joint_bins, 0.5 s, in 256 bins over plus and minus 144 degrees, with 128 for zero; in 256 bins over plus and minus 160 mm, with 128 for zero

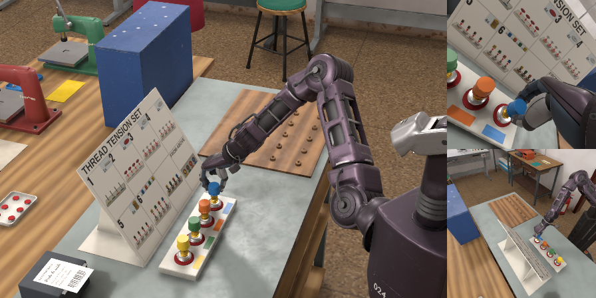R joints 31 137 -88 114 54 -13 85, 149 -602 85, 0 0 -100, 52 -85 0, 21, tips 11 21 104, 20 56 105, 4 55 105, -8 33 50, -18 34 45. Torso joints 606. Base. Camera 860 538 1127, -45 -69 -57, -83 56 -2

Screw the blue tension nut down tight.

125 120 143 126 144 87 161 22 126 118 132 128 133 130 128 132 129 128 129 126 128 129 126 128 128 128 128
